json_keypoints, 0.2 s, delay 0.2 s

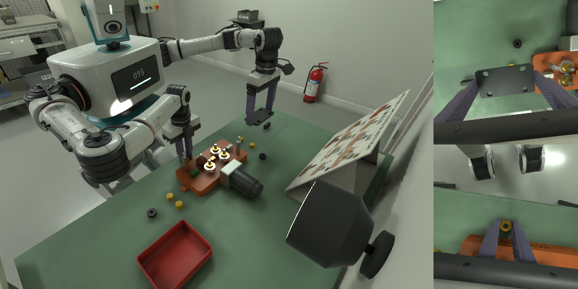R 317 -29 14, 0 -1 -100, 29 96 -1, 23. L 522 175 146, 0 0 -100, -29 -96 0, 111. Base. Camera 692 -508 575, -35 69 -64, 89 45 -1
{"right": {"points": [316.3, -27.7, 134.5, 310.4, -49.1, 14.6, 322.9, -8.0, 14.3]}, "left": {"points": [521.0, 175.1, 266.2, 502.7, 111.7, 146.3, 540.5, 237.7, 146.1]}, "base": [0.0, 0.0, 0.000]}

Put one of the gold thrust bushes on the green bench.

{"right": {"points": [316.8, -28.1, 134.5, 306.5, -63.3, 14.7, 327.2, 5.6, 14.3]}, "left": {"points": [521.1, 175.1, 266.5, 504.2, 116.5, 146.6, 539.1, 232.9, 146.4]}}
